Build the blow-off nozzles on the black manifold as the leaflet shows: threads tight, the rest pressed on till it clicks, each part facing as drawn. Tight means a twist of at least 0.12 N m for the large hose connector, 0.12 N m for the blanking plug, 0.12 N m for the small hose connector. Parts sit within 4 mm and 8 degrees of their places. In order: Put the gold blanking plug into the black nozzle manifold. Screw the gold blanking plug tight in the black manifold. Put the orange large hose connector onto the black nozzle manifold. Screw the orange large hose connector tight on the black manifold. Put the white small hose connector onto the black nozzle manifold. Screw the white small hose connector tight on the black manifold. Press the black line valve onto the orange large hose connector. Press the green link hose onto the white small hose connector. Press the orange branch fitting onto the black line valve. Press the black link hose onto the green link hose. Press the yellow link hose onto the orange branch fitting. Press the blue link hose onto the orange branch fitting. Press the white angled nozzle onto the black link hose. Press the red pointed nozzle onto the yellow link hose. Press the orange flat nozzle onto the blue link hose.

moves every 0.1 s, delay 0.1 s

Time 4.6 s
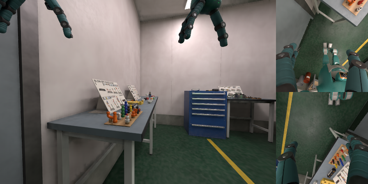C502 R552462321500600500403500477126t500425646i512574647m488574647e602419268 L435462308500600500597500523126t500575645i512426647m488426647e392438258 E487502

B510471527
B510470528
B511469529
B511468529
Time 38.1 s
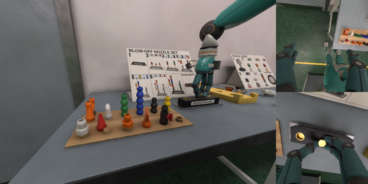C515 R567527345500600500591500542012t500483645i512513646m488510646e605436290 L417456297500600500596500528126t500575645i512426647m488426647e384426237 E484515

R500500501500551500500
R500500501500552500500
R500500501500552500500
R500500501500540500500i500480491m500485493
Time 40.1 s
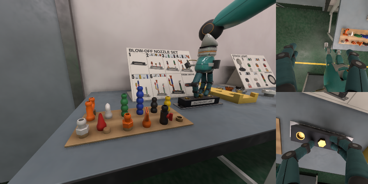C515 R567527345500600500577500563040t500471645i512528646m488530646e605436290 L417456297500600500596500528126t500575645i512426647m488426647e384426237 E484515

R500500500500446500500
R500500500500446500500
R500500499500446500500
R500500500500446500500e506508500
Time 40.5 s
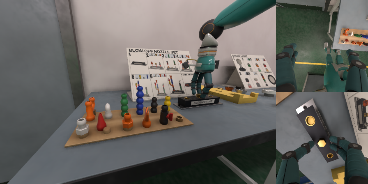C515 R567527345500600500506500600039t500471645i512528646m488528647e606438290 L417456297500600500596500528126t500575645i512426647m488426647e384426237 E484515

R501500500500445500500
R501500500499445500500
R500500500500446500500
R499500501500446500500
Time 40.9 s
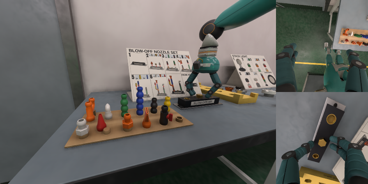C515 R567527345500600500430500572039t500471645i512528646m488528647e608440289 L417456297500600500596500528126t500575645i512426647m488426647e384426237 E484515

R499500500500445500500
R500500500500445500500
R500500500500446500500
R500500500500446500500
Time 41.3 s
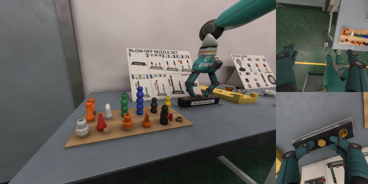C515 R567527345500600500400500497039t500471645i512528646m488528647e609441289 L417456297500600500596500528126t500575645i512426647m488426647e384426237 E484515

R501500500500445500500
R500500500500445500500e503505500
R500500500500446500500
R500500500500446500500
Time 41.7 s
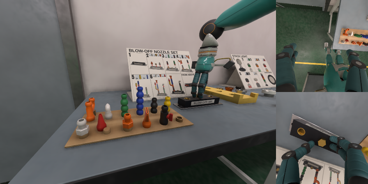C515 R567527345500600500435500424039t500471645i512528646m488528647e610442289 L417456297500600500596500528126t500575645i512426647m488426647e384426237 E484515

R500500500500445500500
R500500500500445500500
R500500500500450500500
R500501500500469500500
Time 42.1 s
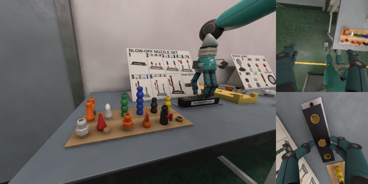C515 R567527345500600500511500401039t500471645i512528646m488528647e610443289 L417456297500600500596500528126t500575645i512426647m488426647e384426237 E484515

R500501500500489500500
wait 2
Rt500503500i500496500m500496500
R499499499t500504500m500495500
Ri500496500m500495500
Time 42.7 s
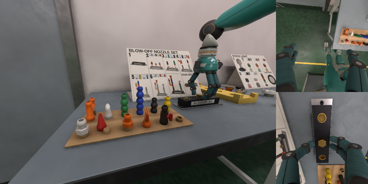C515 R567527345500600500529500404039t500472645i512527646m488528647e610443290 L417456297500600500596500528126t500575645i512426647m488426647e384426237 E484515

R500500499t500504500i500496500m500495500
Rt500504500i500496500m500495500
Ri500496500m500495500
Rt500504501i500496500m500495500
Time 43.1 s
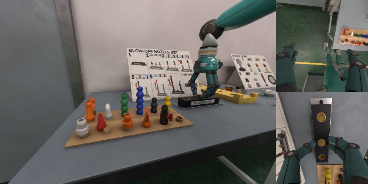C515 R567527345500600500529500404028t500477645i512522646m488522647e610443289 L417456297500600500596500528126t500575645i512426647m488426647e384426237 E484515

Rt500504501i500496500m500495500
Ri500496500m500495500
Rt500505500i500496500m500495500
Rt500500499i500496500m500495500
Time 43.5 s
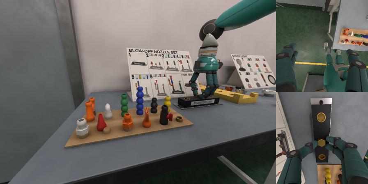C515 R567527345500600500529500404019t500481646i512518646m488516647e610443289 L417456297500600500596500528126t500575645i512426647m488426647e384426237 E484515

Ri500496500m500495500
R500500500500503500500i500496500m500499499
R500500500500522500500t500507498i500497499m500497498
R500500501500542500500t500518494i500491496m500490495e500500500
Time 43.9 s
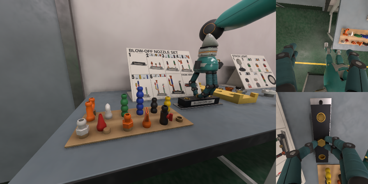C515 R567527345500600500527500404016t500480645i512515647m488512647e610443289 L417456297500600500596500528126t500575645i512426647m488426647e384426237 E484515

R500501500500551500500t500524490i500486494m500484493
R500501500500553500500t500520492i500487495m500487495
R500500499500553500500t500520491i500485494m500485494
R500500499500553500500t500522489i500483492m500484493e500500500
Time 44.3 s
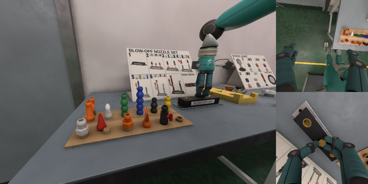C515 R567527345500600500458500409012t500484645i512514646m488511646e610443289 L417456297500600500596500528126t500575645i512426647m488426647e384426236 E484515

R500500499500553500500t500524488i500482491m500483492
R500500499500553500500i500482492
R500500499499553500500
R500499499499554500500
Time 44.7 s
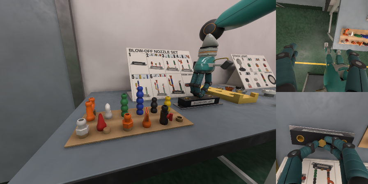C516 R567527345500600501405500468011t500484645i512514646m488511646e609442289 L417456297500600500596500528126t500575645i512426647m488426647e384426237 E484515

R499499499500553500500
R499499499500553500500e500499500
R499499499500553500500
R499499499500553500500
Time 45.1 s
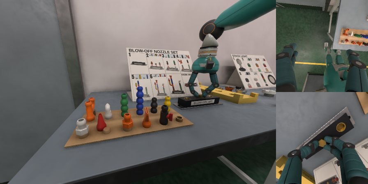C516 R567527345500600500411500546011t500484645i512514646m488511646e608441289 L417456297500600500596500528126t500575645i512426647m488426647e384426236 E484515

R499499499500553500500
R499499500500553500500
R499499500500553500500
R499499500500553500500
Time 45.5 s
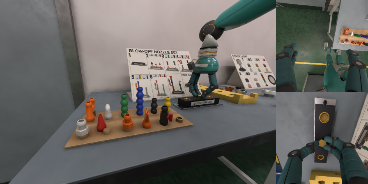C516 R567528345500600500472500596011t500484645i512514646m488511646e607439290 L417456297500600500596500528126t500575645i512426647m488426647e384427236 E484515

R499500500500553500500e499499500
R499500500501554500500
R499500500501553500500
R499500500500551500500
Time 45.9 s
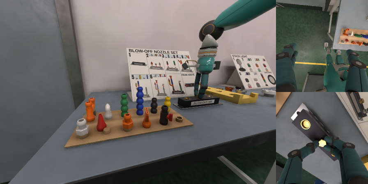C515 R567528345500600500550500586011t500484645i512514646m488511646e606438290 L417456297500600500596500528126t500575645i512426647m488426647e384426237 E484515

R500500500500544500500
R500500500500536500500
R500500500500529500500
R500500500500524500500
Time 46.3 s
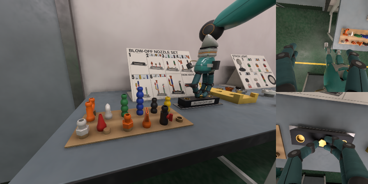C515 R567528345500600500593500536011t500484645i512514646m488511646e605436290 L417456297500600500596500528126t500575645i512426647m488426647e384426236 E484515

R500500500500519500500
R500500500500515500500
R500500501500509500500
hold
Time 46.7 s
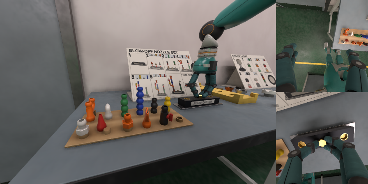C515 R567528345500600500600500507011t500484645i512514646m488511646e604435290 L417456297500600500596500528126t500575645i512426647m488426647e384426237 E484515

Rt500523489i500481491m500484493
hold
hold
R500500500500506500500
R500500501500511500500
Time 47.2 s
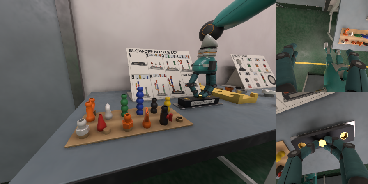C515 R567528345500600500600500504011t500484645i512514646m488511646e604435290 L417456297500600500596500528126t500575645i512426647m488426647e384426237 E484515

R500500501500509500500
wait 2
Rt500517492i500485494m500488495
R500501501t500506498i500495498m500496499
Rt500499500i500501500m500501500
Rt500498500i500502500m500502500
Rt500497500i500503500m500503500
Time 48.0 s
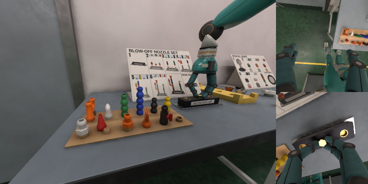C515 R567528345500600500600500494014t500483645i512516646m488512646e603434290 L417456297500600500596500528126t500575645i512426647m488426647e384426237 E484515

R500499501t500496500i500504500m500504500
R499488500t500489500i500511500m500514500
R495477498500498500500t500491500i500509500m500515500
R481476489500490500500t500494500m500511500
